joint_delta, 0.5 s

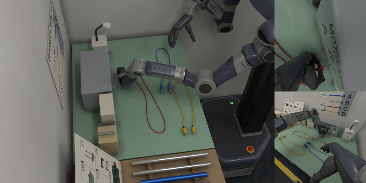R joints 96 17 -89 138 49 -94 21, 334 -115 139, -9 49 -87, 98 19 0, 96, tips 15 -12 123, 21 106 124, 4 106 125, -13 107 122, -28 104 102. L joints -6 53 -16 45 36 -71 125, 679 -35 51, 39 -86 -33, 4 -34 94, 2, tips 17 -34 106, 18 -58 108, 6 -45 63, -10 -43 56, -22 -42 51. Torso joints 530. Base. Camera 718 1126 1306, -7 -63 -77, -99 14 -2

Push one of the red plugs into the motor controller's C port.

Rt500500500 L497514502475503507493498t501496498i501505498m500501501r500500500l501500500 B500500500
